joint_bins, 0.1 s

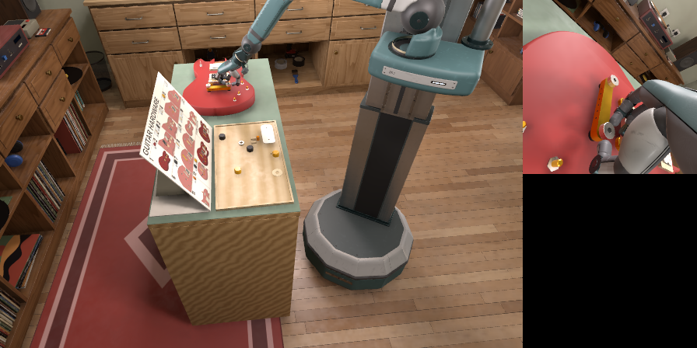R joints 89 71 76 -5 -15, 78 -676 923, -15 -4 -99, 22 -98 1, 13, tips 17 27 107, 18 67 108, 7 43 74. Torso joints 844. Base. Camera 1167 73 1728, -61 -34 -72, -46 89 -2

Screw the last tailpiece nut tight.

128 128 128 128 126 36 128 128 128 128 128 128 128 128 128 128 128 128 128
